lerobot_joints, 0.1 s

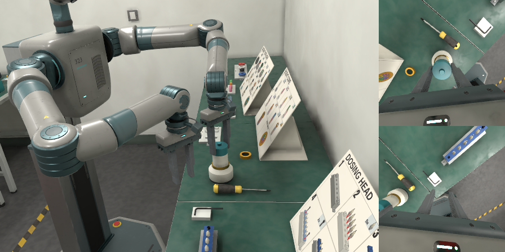R joints 78 43 -82 112 -98 93 -79, 561 -206 168, 0 0 -100, -55 -84 0, 44. L joints 93 19 -107 95 91 -73 46, 601 47 133, 0 0 -100, -50 -86 0, 59. Torso joints 765. Base. Camera 958 -1025 780, -36 82 -44, 93 36 -9
{"right_j1.pos": 78.3, "right_j2.pos": 42.7, "right_j3.pos": -82.2, "right_j4.pos": 111.5, "right_j5.pos": -98.3, "right_j6.pos": 92.7, "right_j7.pos": -78.6, "right_grip.pos": 35, "left_j1.pos": 92.7, "left_j2.pos": 19.3, "left_j3.pos": -107.4, "left_j4.pos": 95.4, "left_j5.pos": 90.6, "left_j6.pos": -73.3, "left_j7.pos": 45.6, "left_grip.pos": 46, "t1.pos": 764.7, "forward.pos": 0.0, "left.pos": 0.0, "turn_left.pos": 0.0}

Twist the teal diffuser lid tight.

{"right_j1.pos": 78.3, "right_j2.pos": 42.6, "right_j3.pos": -82.3, "right_j4.pos": 111.3, "right_j5.pos": -98.3, "right_j6.pos": 92.6, "right_j7.pos": -78.7, "right_grip.pos": 35, "left_j1.pos": 91.9, "left_j2.pos": 19.3, "left_j3.pos": -107.7, "left_j4.pos": 95.4, "left_j5.pos": 89.9, "left_j6.pos": -72.7, "left_j7.pos": 11.7, "left_grip.pos": 38, "t1.pos": 765.3, "forward.pos": 0.1, "left.pos": 0.1, "turn_left.pos": 0.0}
